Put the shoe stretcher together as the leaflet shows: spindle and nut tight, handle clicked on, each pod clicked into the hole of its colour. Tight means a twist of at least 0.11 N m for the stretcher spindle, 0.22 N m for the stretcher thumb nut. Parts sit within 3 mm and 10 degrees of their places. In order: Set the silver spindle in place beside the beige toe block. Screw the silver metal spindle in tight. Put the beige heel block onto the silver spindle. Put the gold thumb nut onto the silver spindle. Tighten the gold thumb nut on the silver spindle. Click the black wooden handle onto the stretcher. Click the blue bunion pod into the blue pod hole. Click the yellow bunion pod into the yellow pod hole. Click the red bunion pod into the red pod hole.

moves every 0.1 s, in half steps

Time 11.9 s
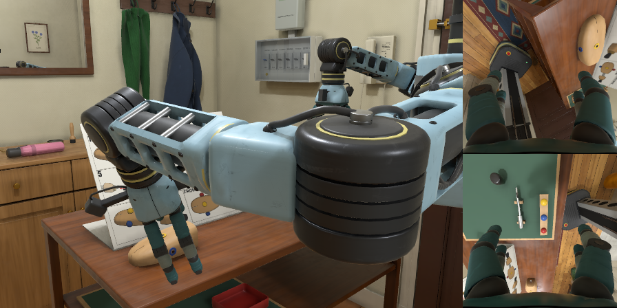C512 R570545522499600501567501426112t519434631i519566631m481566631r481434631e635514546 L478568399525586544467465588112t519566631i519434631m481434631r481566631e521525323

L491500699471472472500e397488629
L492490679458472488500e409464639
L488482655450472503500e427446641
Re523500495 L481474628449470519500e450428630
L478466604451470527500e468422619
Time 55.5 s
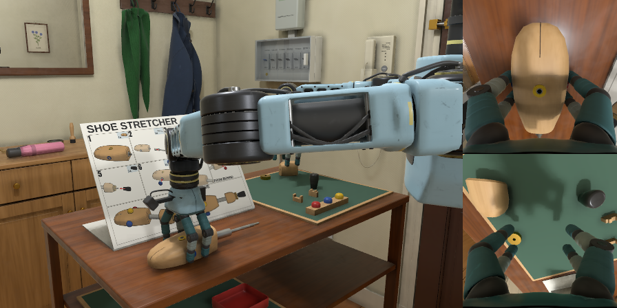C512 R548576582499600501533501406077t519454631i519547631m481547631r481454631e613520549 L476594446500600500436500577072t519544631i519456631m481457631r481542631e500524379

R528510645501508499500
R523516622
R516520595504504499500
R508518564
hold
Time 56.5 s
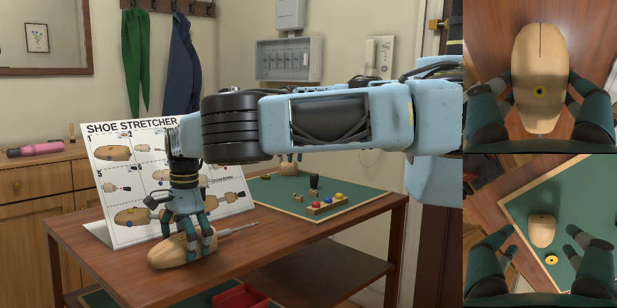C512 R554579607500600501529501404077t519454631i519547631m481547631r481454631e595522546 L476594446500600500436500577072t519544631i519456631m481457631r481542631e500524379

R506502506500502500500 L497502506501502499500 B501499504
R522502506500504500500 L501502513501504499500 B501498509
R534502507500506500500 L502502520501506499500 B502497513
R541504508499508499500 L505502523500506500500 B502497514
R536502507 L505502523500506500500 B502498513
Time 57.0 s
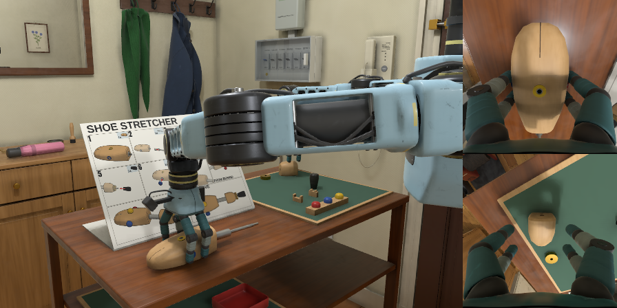C512 R554579607500600502530502405077t519454631i519547631m481547631r481454631e598522548 L476594445500600500436500577072t519544631i519456631m481457631r481542631e501524379

R524504506 Li501526497m501527496r501476497 B501499508
R510502505500502500500 Li501526497m501527496r501476497
R501502504 L495502504t499486500i501526497m501526497r501476497
Li501525497m501526497r501476497
Li501525497m501526497r501476497
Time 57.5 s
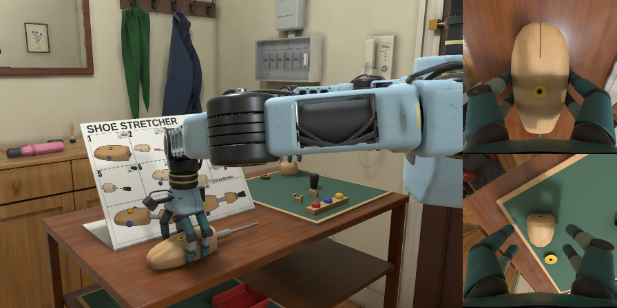C512 R554579606501600502529501404077t519454631i519547631m481547631r481454631e600522549 L476594446500600500436500577072t518544631i519456631m481457631r481542631e501524380

Li501526497m501527496r501476497
hold
hold
R497520503500502500500t499504500i500495500m500495500r500504500 Li501525497m501527496r501476497
R497536500500504500500t500505500i500492500m500492500r500507500
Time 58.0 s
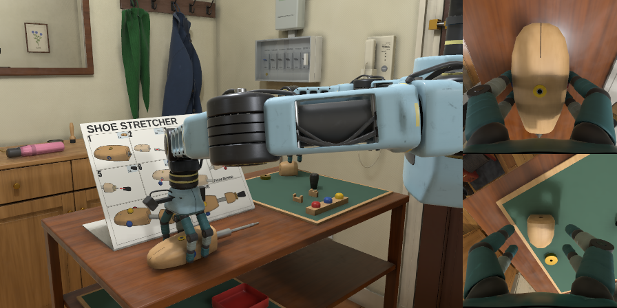C512 R555580606501600502529501404073t519455631i519545631m481545631r481455631e600522549 L476594446500600500436500577072t518544631i519456631m481457631r481542631e501524380

R497550500t500504500i500496500m500496500r500504500 Li501526497m501527496r501475497
R496550501t500507500i500489500m500489500r500511500
R494546502t499500500i500501500m500501500r500499500 Li501525497m501527496r501475497
R494538505t500499500r500499500
R494528505i500504500m500504500r500496500
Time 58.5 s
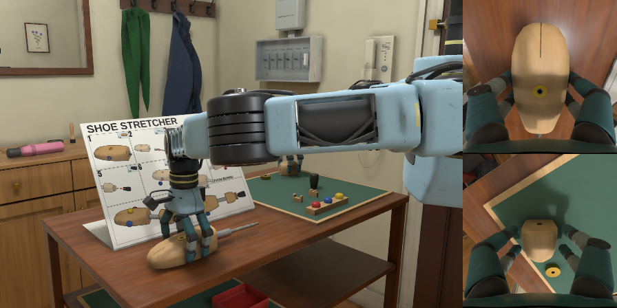C512 R555589606501600501527501404066t518459631i519541631m481541631r481459631e599525549 L476594446500600500436500577072t518544631i519456631m481457631r481542631e501524380

hold
hold
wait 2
R495502504500502500500
Rt500505500i500495500m500495500r500504500
hold
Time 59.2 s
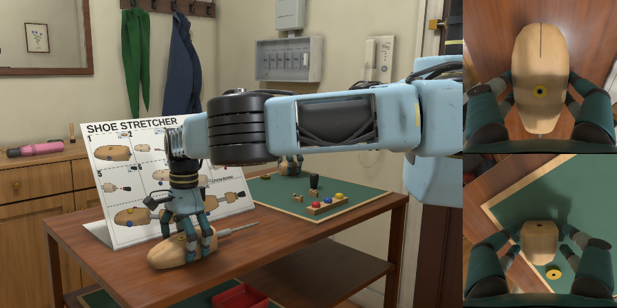C512 R555590606500600501527501404066t519459631i519541631m481541631r481459631e599526549 L476594446500600500436500577072t518544631i519456631m481457631r481542631e501524380

Rt500505500i500495500r500505500
Rt500505500i500495500m500495500r500505500
Rt500505500i500495500m500495500r500505500
Rt500505500i500495500m500495500r500505500
Rt500505500i500495500m500495500r500505500
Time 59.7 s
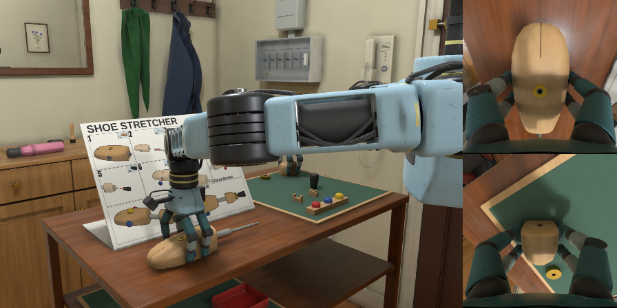C512 R555590606500600501527501404051t519467631i519534631m481534631r481466631e599526549 L476594446500600500436500577072t518544631i519456631m481457631r481542631e501524380

Rt500501500i500499500m500495500r500505500
Rm500495500r500505500
Rt500499500m500498500r500506500
Rt500504499i500495499m500496499r500504499
Rt500508499i500489499m500490498r500510498
Rt500512498i500483497m500484496r500515496
Rm500484496r500515496
hold
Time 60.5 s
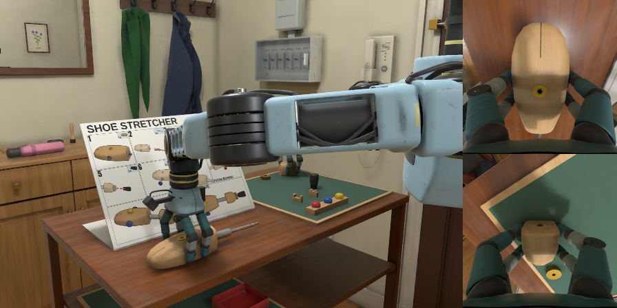C512 R555590606500600501527501404047t519469631i519532631m481530631r481471631e599526549 L476594446500600500436500577072t518544631i519456631m481457631r481542631e501524380

hold
hold
R495500507
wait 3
R494476500
R492448488500494500500
R486422457500472500500
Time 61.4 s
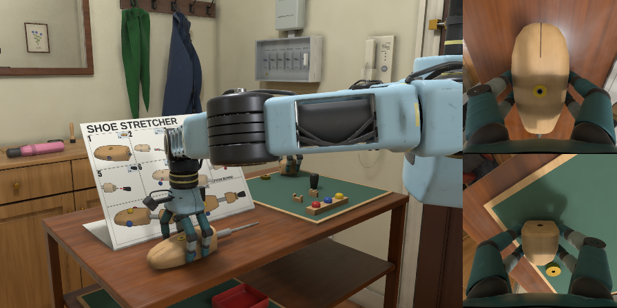C512 R554587605500600501527501404047t519469631i519532631m481530631r481471631e600524549 L476594446500600500436500577072t518544631i519456631m481457631r481542631e501524380

R480414422500446500500
R474430388499420498500
R472454368497404500500
R470478362497396500500
R472494365497394500500
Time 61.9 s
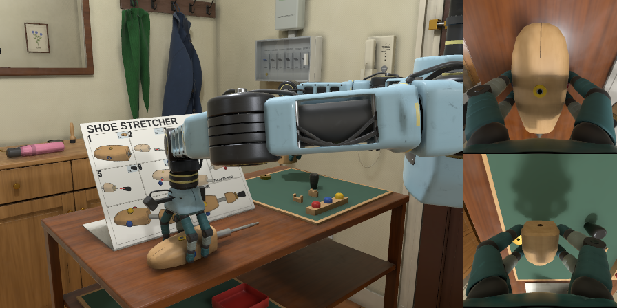C512 R550574585499600502571502430047t519469631i519532631m481530631r481471631e614520551 L476594446500600500436500577072t518545631i519456631m481457631r481542631e501524380

R472502371497394500500
R473504375497392500500
R473502380497392500500
R474500385499392498500
R474500388499392498500
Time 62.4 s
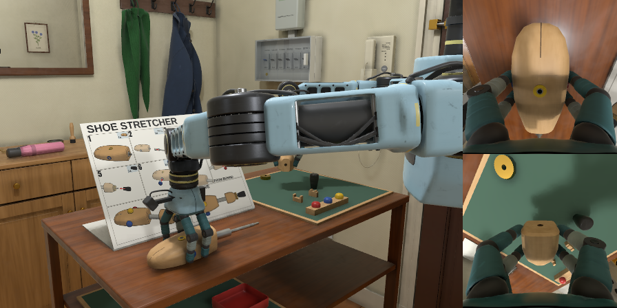C512 R544574561498600501600502497047t519469631i519532631m481530631r481471631e616520551 L476594446500600500436500577072t518545631i519456631m481457631r481542631e501524380

R472500389499392498500
R474500388497394500500e493494501
R475502386497394500500e490492501
R475502386497394500500
R475504386499394498500
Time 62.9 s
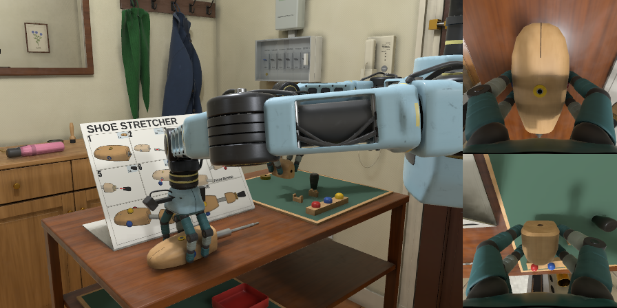C512 R539574538498600500575501566047t519469631i519532631m481530631r481471631e611520551 L476594446500600500436500577072t518545631i519456631m481457631r481542631e501524380

R475504386499394498500
R474504385500394500500
R473502383498394501500
R473500380498394501500
R473502372497394500500
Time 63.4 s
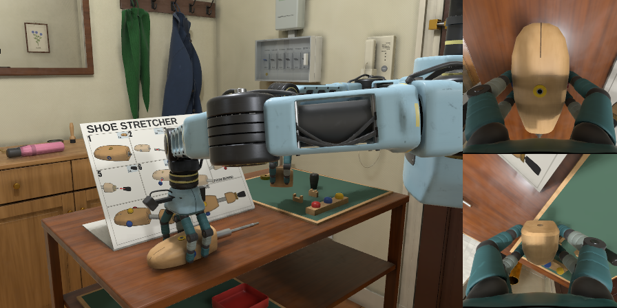C512 R534574516499600499517501599047t519469631i519532631m481530631r481471631e599522549 L476594446500600500436500577072t518545631i519456631m481457631r481542631e501524380

R474510366499396498500e422502478
R473534372500400500500
R474560388498408501500
R476580418498430501500
R480584446498454501500
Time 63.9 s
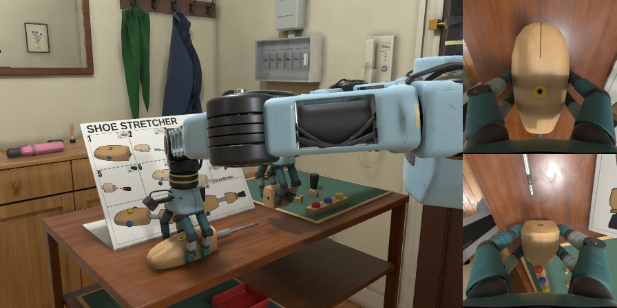C512 R528581489500600499444501583047t519469631i519532631m481530631r481471631e582526543 L476594446500600500436500577072t518545631i519456631m481457631r481542631e501524380

R480572467498476501500
R480556480
R484534488
R489518494
hold
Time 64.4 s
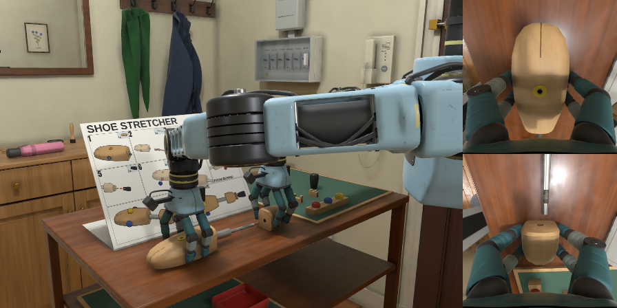C512 R525591484500600498436501577047t519469631i519532631m481530631r481471631e577530539 L476594446500600500436500577072t518545631i519456631m481457631r481542631e501524380

hold
hold
R493504501
R489504502
R486506502
R483504499
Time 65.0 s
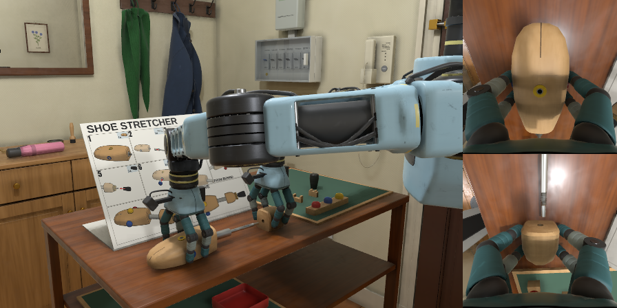C512 R524592485500600498436501577047t519469631i519532631m481530631r481471631e577531539 L476594446500600500436500577072t518545631i519456631m481457631r481542631e501524380

R482504497
R482504495502498499500
R485504495
R486502493
R486502493500500500500
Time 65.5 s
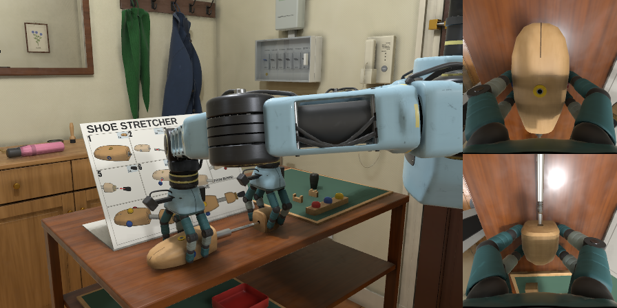C512 R522592484500600499435501576047t519469631i519532631m481530631r481471631e574531537 L476594446500600500436500577072t518545631i519456631m481457631r481542631e501524380

R486502491
R486502491
R485502489
R484502490
R484502490
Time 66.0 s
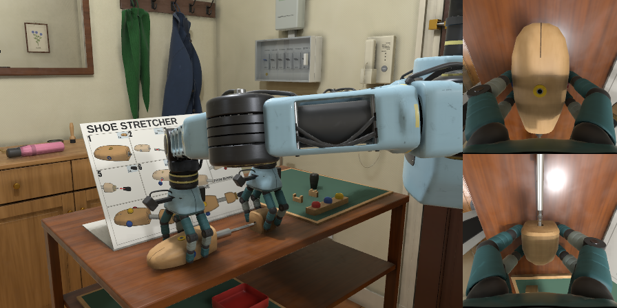C512 R519592482500600499436501576047t519469631i519532631m481530631r481471631e572531536 L476594446500600500436500577072t518545631i519456631m481457631r481542631e501524380

R486502491
R486502491
R488502492
R486502493
hold
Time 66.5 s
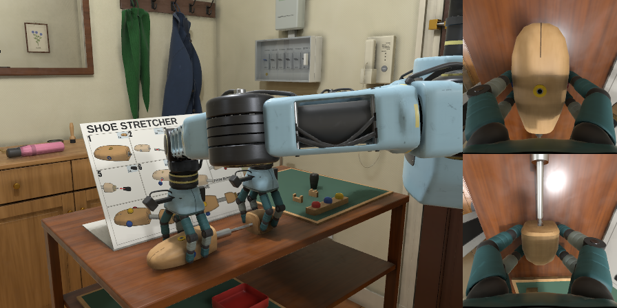C512 R517592481500600499436501576047t519469631i519532631m481530631r481471631e570531534 L476594446500600500436500577072t518545631i519456631m481457631r481542631e501524380

hold
hold
hold
R490502495
R484502488
R473502478
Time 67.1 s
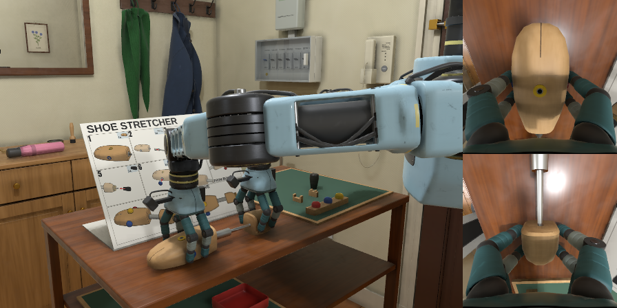C512 R516592479500600499436501576047t519469631i519532631m481530631r481471631e569531533 L476594446500600500436500577072t518545631i519456631m481457631r481542631e501524380

R464502471
R457502466
R454502466
R454502466
R458502467
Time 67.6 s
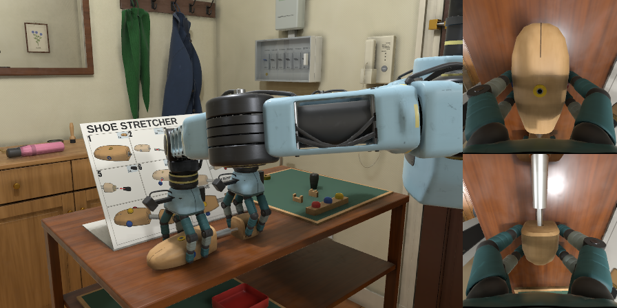C512 R508592473501600499436501576047t519469631i519532631m481530631r481471631e562532526 L476594446500600500436500577072t518545631i519456631m481457631r481543631e501524380

R465502472
R473502478
R481502487
R486502493
R492502497
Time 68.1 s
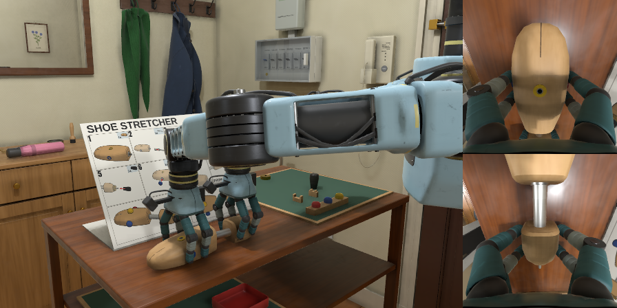C512 R503592469500600499436501576047t519469631i519532631m481530631r481471631e558532521 L476594446500600500436500577072t518545631i519456631m481457631r481543631e501524380

hold
hold
R496474501t500507499i500488498m500489498r500510498 Lt500489499i500519498m500520498r500481498
R497446508500502500500t500502499i500496499m500496499r500504499 Lt500496500i500507500m500507500r500494500
R510420536500514500500t500499500i500501500m500501500r500499500 Lt500501500i500499500m500499500r500501500
R528414571500530500500t500497500i500503500m500503500r500497500 L498508501t500503500i500497500m500497500r500503500
